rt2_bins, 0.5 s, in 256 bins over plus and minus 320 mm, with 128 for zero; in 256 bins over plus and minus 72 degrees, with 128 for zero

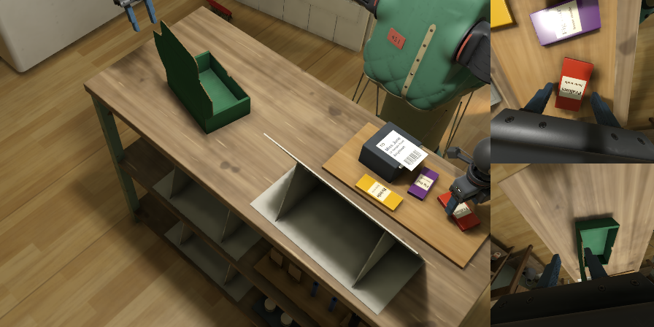R 769 -497 225, 3 34 -94, -100 9 0, 45. L 509 431 49, 0 0 -100, -94 34 0, 71. Camera 1406 545 1218, -41 -41 -81, -71 70 1

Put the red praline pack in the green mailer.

0 128 128 128 128 128 128 150 128 128 119 128 128 128 143
